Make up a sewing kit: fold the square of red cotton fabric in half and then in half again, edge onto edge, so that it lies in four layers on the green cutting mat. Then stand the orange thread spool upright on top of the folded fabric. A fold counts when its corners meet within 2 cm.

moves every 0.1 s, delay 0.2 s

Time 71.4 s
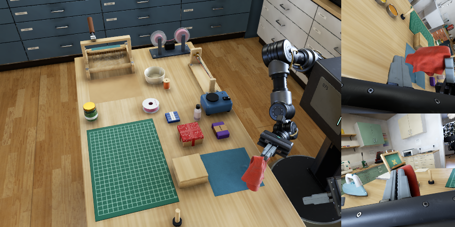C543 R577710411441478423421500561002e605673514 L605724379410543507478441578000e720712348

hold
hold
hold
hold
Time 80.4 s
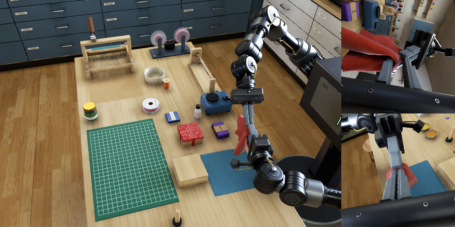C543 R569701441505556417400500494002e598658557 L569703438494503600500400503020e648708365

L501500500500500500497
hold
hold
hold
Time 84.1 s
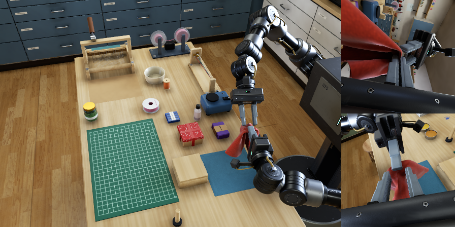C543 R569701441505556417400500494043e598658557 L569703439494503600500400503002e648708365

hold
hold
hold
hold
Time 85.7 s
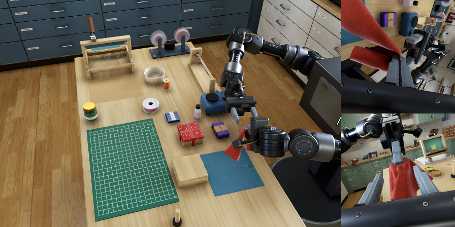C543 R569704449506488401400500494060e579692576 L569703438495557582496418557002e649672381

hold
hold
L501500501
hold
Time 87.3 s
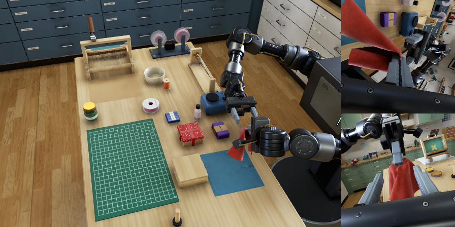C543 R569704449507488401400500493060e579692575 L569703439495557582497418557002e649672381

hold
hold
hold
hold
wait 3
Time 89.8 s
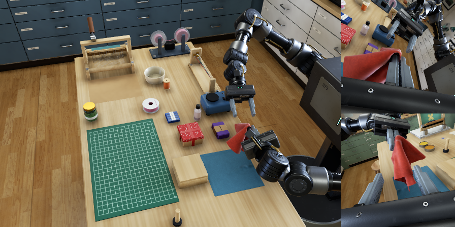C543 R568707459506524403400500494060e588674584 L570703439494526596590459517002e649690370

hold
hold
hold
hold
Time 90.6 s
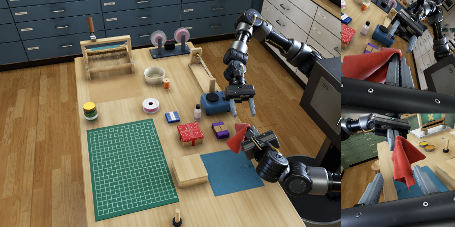C543 R568707459506524403400500494060e588674584 L570703439494526596590459517002e649690370

hold
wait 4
L500498500
R499499499498500500500 L501489498500497500500
R498497499496500500500 L501477497500493500500
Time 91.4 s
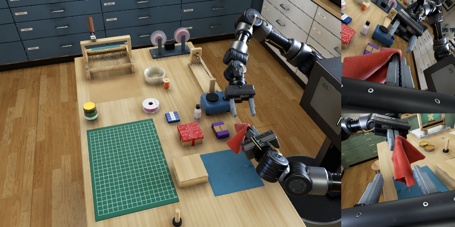C543 R568707459506524403400500494060e588674584 L570703439494526596590459517002e649690370

R497494498492500500500 L502461495500487500500
R496491497489500500500e493514500 L502450494499482500500e533463496
R495492497489500499500 L502444493499480500500e536460499
R495493497489500499500 L502445492500481500500e534465501
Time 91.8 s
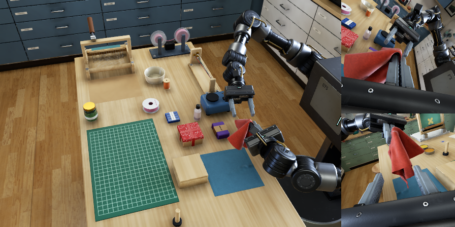C543 R567705458506516402400500494060e586678584 L570691437481526595587459529002e658680368

R495494497491500500500 L501456493500485500500
R496496498493500500500 L501468495500489500500
R498497498496500500500 L500484498500494501500
L500494499500497501500
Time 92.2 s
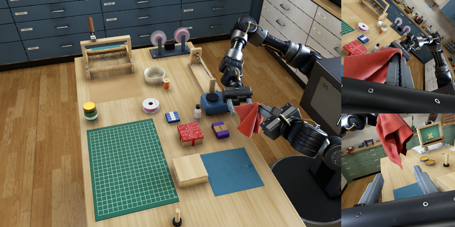C543 R565702457506501400400499494060e583684583 L571670434457526587576459550002e669668369

hold
hold
R501500501
hold
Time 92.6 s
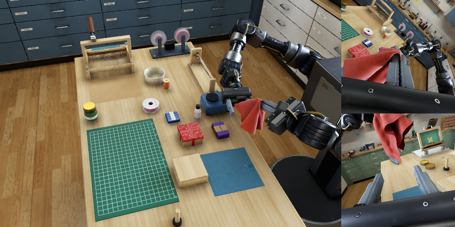C543 R565702457506500400400500494060e583685583 L571668434455526585575459552002e670667369

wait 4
R500500500
hold
hold
R497501490496494499494
R494503480491488499500
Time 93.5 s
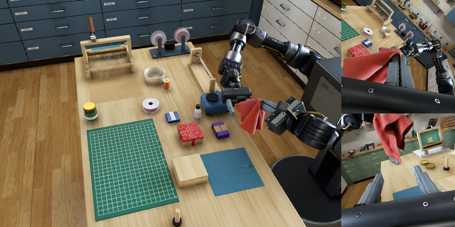C543 R565702457506500400400500494060e583685583 L571668434455526585575459552002e670667369

R492507472488484498500
R495505470487484497494
R501501472489488497500
R506495476491492498494
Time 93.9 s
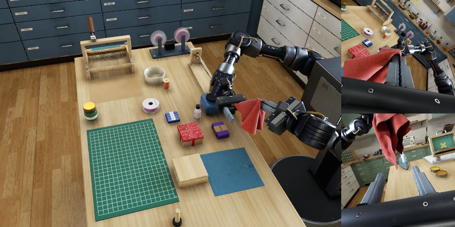C543 R563704447526485404403500474048e576701568 L571669434455526585575459552002e670667369

R507492482493495498500
R506493486495497498500 L501499501
R503496492497498499500
hold
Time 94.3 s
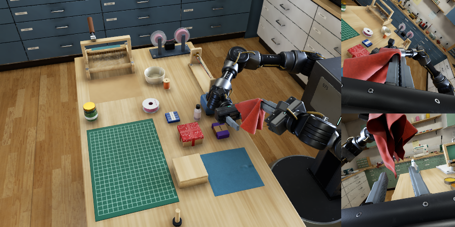C543 R565702439534475409406500465042e576710557 L571668434455526585575459552002e670667369

hold
R500499501500501500497
hold
hold
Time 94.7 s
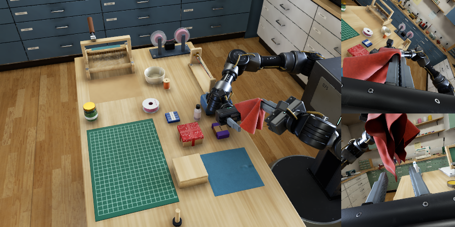C543 R565701438534474410406500465039e576711556 L571668434455526585575459552002e670667369

hold
hold
hold
hold
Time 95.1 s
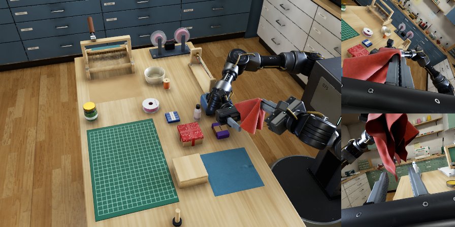C543 R565701438534474409406500465039e576711556 L571668434455526585575459552002e670667369

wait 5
R500500500500500500497
R500500500500500500497
hold
R501500500500500500497
hold
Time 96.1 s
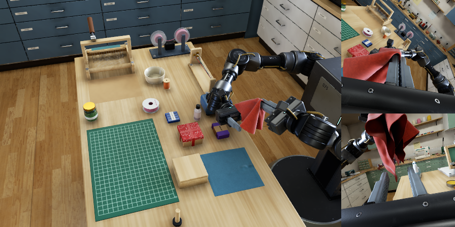C543 R565701438534474409406500465036e576711556 L571668434455526585575459552002e670667369

R500500500500500500497
hold
R500500500500500500497
hold
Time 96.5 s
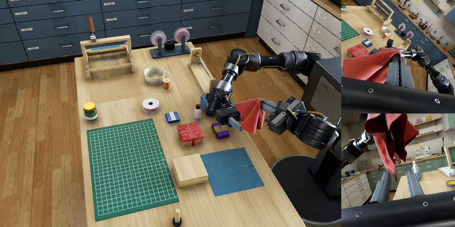C543 R565701438534474409406500465030e576711556 L571668434455526585575459552002e670667369

R500500501500500500497
hold
R500499500500500500497
hold
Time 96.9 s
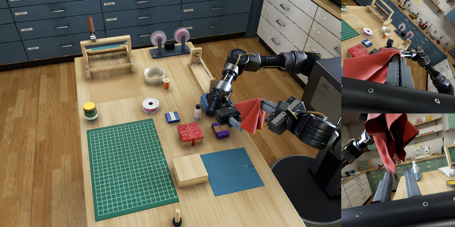C543 R565701438534474409406500465024e576711556 L571668434455526585575459552002e670667369

R501500500500500500497
hold
R500500501500500500497
hold
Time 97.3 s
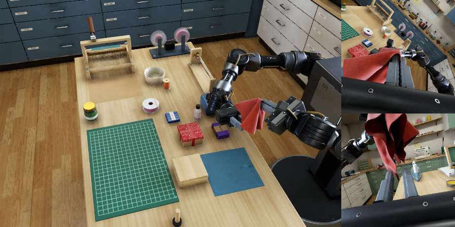C543 R566701438534474409406500465018e576711556 L571668434455526585575459552002e670667369

R500499500500500500497
hold
R500500500500500500497
hold
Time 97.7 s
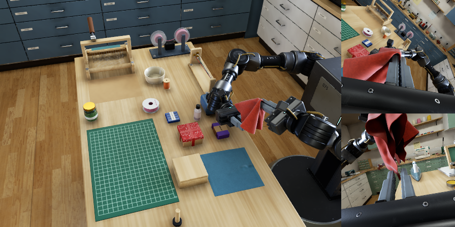C543 R565701438534474409406500465012e576711556 L571668434455526585575459552002e670667369

R500500500500500500497
hold
R501500500500500500497
hold
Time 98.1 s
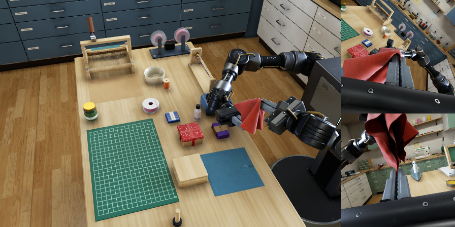C543 R565701438534474409406500465002e576711556 L571668434455526585575459552002e670667369

hold
R500499500500500500506
hold
R500500500
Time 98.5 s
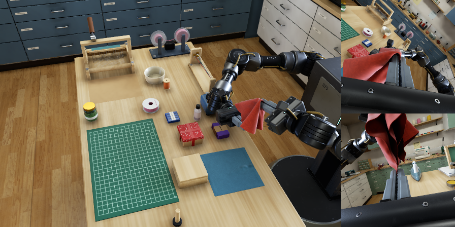C543 R566701438534474409406500465001e576711556 L571668434455526585575459552002e670667369

hold
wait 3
R500494500506502502500 L502503489
R500487499512505504500 L505506477
R501479498519508506500e512436513 L508508464
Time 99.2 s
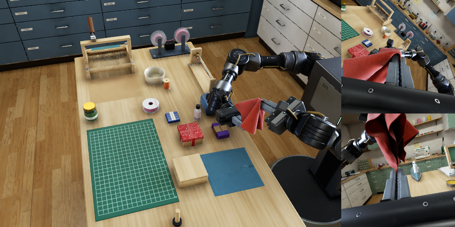C543 R565701438533475409406500465002e576708557 L571668434455526586575459552002e671668369

R502476498524510507500e521424511 L509508458
R500472498524512506500e527424507 L508505462
R499470497521513504500e531433501 L506501471500500499500
R500466493519514503500 L504497476501500498500
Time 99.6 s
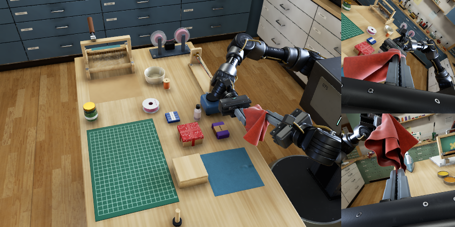C543 R566693437523503403403500477002e583681561 L574672419455526585575459552002e675673364

R501463490519516502500 L504494478501500497500
R502460486518516501500 L504492479501499497500
R502458484517516500500 L504491480501499497500
R502462484516515499500 L503491483502499497500
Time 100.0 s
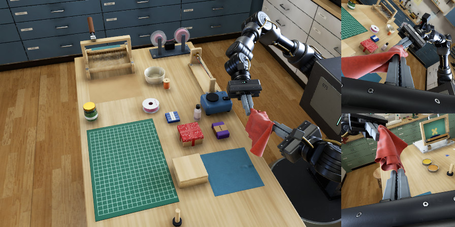C543 R565678434503531405400500497002e598658555 L576670409456526586574457551002e676674362

R501467486513514499500 L502492486502499497500
R501476489509510499500 L502494491
R502483492506507499500 L501495495500500499500
R501491497 L500497498500500499500
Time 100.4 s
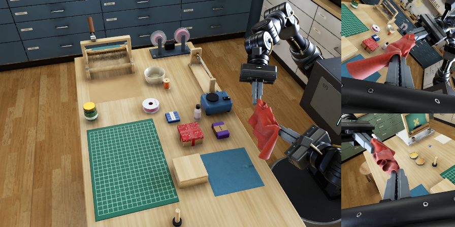C543 R566662427484551415402500518002e613648540 L578667401455525586571452552002e676675362

L499499500
hold
hold
hold
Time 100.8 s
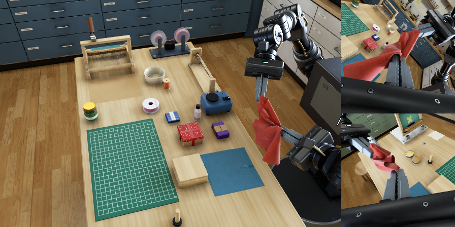C543 R567660426482553417402500522002e616647537 L578666401455526586571452551002e676675362

hold
R500500500
L500500500
hold
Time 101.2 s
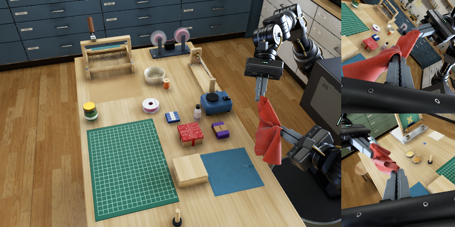C543 R567660426482553417402500521002e616647537 L578666401455526586571452551002e676675362

R500500500 L501500499
hold
hold
hold
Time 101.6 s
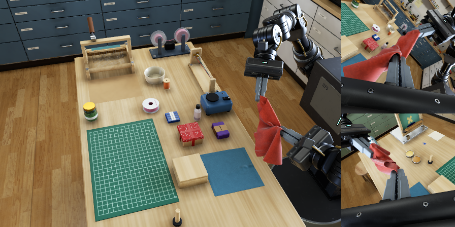C543 R567660426482553417402500521002e616647537 L578666401455526586571452551002e676675362

hold
hold
hold
hold
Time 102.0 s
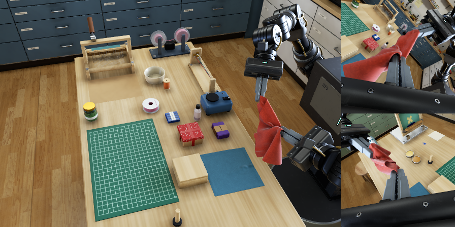C543 R567660426482553417402500521002e616647537 L578666401455526586571452551002e676675362

hold
hold
hold
hold
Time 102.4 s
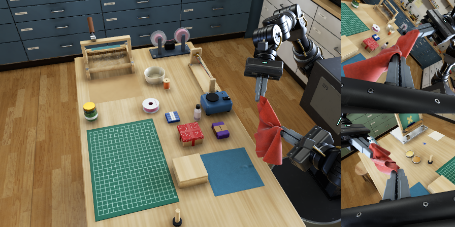C543 R567660426482553417402500521002e616647537 L578666401455526586571452551002e676675362

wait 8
L500499501500500500540
L500499501500500500540
L500500500500500500540
L500500500500500500532
hold
hold
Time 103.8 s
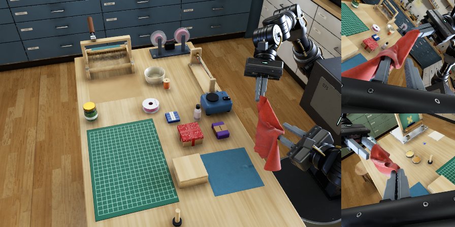C543 R567660426482553417402500521002e616647537 L578666401455526586571452551042e676675362

L501500498499500501500
L507502489497500503500
L512505480494500505500
L516509476491500508500
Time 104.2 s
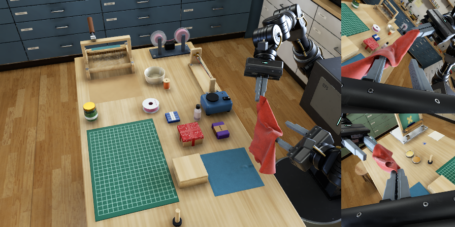C543 R566660426482553417402500521002e616647537 L579666399455527585572454552045e677675362

L516513480491499510500
L513523492493499512500e529506490
L510534503495498514500e529516485
L507548509497497515500e529531480
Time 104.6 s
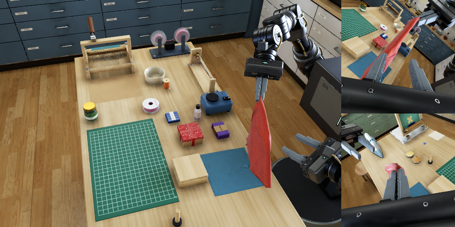C543 R567660426482553417402500521002e615647537 L585674392449529581577473558045e687675359

L506556511498496516500e525543478
L506558512498496515500e521552479
L505554512499496514500e516551483
L504542509499497511500e512539489
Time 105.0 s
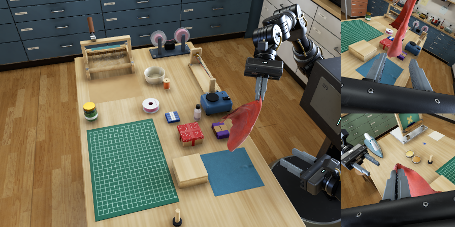C543 R567660426482553417402500521002e616647537 L587694396440520578578490562045e698691351

L503528506499498507500
L502514504
L500505502500499501500
L500500501
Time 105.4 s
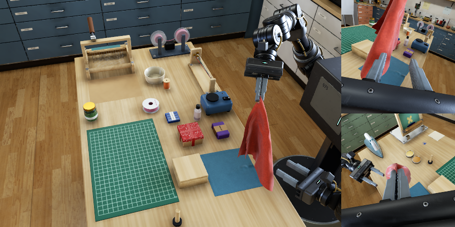C543 R567660426482553417402500521002e616647537 L589707399436514575576500565045e701702348

hold
hold
hold
hold
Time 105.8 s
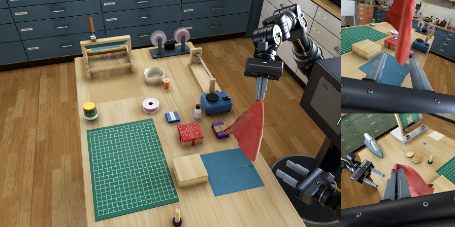C543 R567660426482553417402500521002e615647537 L589707399435514575576500565045e701703348

hold
L500500500
hold
hold
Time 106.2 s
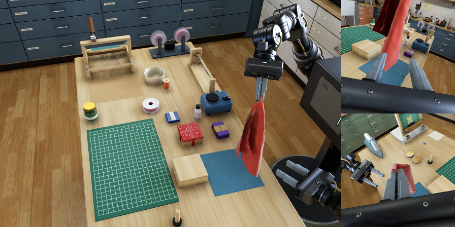C543 R567660426482553417402500521002e615647537 L589707399435514575576500565045e701703348

hold
hold
hold
hold
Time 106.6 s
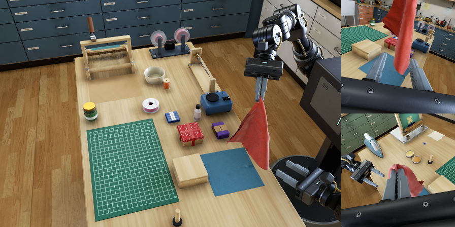C543 R567660426482553417402500521002e615647537 L589707399435514575576500565045e701703348

hold
hold
hold
hold
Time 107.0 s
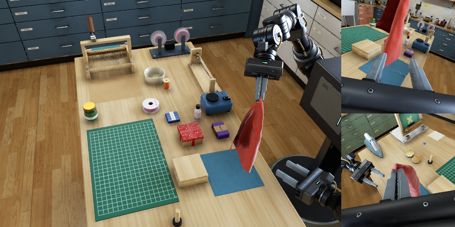C543 R567660426482553417402500521002e615647537 L589707399435514575576500565045e701703348

hold
hold
hold
hold
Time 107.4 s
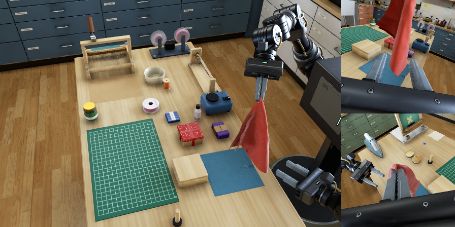C543 R567660426482553417402500521002e615647537 L589707399435514575576500565045e701703348

hold
hold
hold
hold
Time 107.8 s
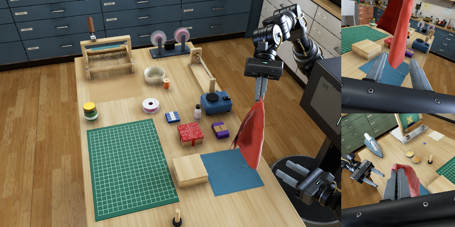C543 R567660426482553417402500521002e615647537 L589707399435514575576500565045e701703348

hold
hold
hold
hold
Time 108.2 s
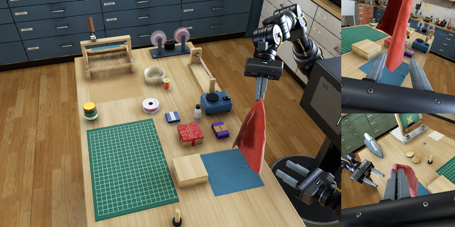C543 R567660426482553417402500521002e615647537 L589707399435514575576500565045e701703348

hold
hold
hold
hold
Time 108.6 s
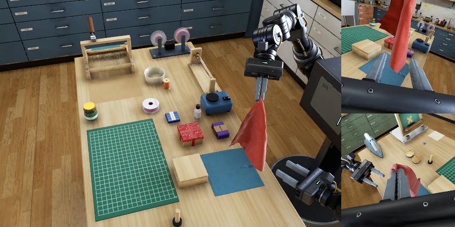C543 R567660426482553417402500521002e615647537 L589707399435514575576500565045e701703348

hold
hold
hold
hold
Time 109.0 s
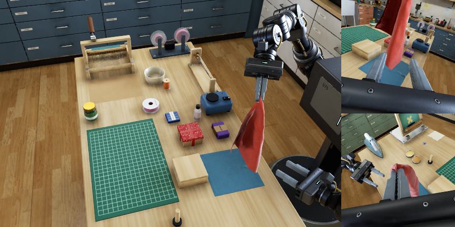C543 R567660426482553417402500521002e615647537 L589707399435514575576500565045e701703348

hold
hold
hold
hold
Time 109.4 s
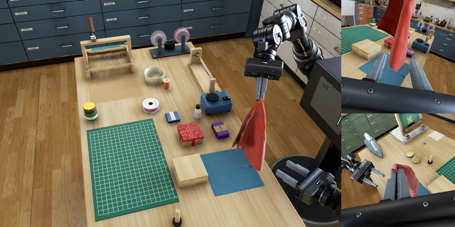C543 R567660426482553417402500521002e615647537 L589707399435514575576500565045e701703348

hold
hold
hold
hold
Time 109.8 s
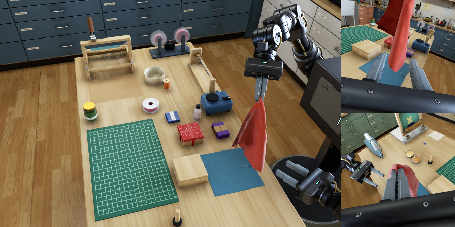C543 R567660426482553417402500521002e615647537 L589707399435514575576500565045e701703348

hold
hold
hold
hold
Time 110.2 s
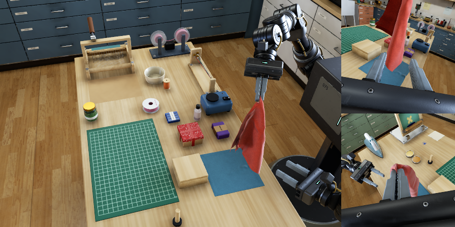C543 R567660426482553417402500521002e615647537 L589707399435514575576500565045e701703348

hold
hold
hold
hold
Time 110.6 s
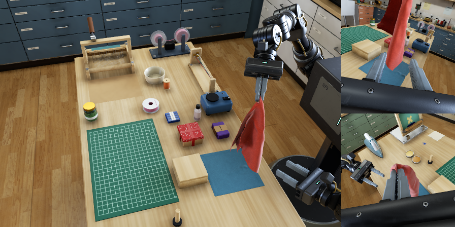C543 R567660426482553417402500521002e615647537 L589707399435514575576500565045e701703348

hold
hold
hold
hold
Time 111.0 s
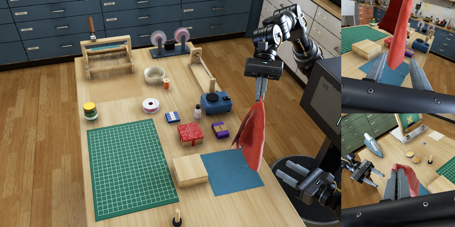C543 R567660426482553417402500521002e615647537 L589707399435514575576500565045e701703348

hold
hold
hold
hold
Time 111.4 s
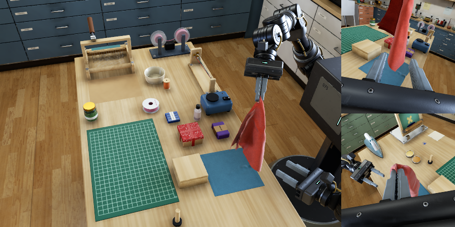C543 R567660426482553417402500521002e615647537 L589707399435514575576500565045e701703348

hold
hold
hold
hold
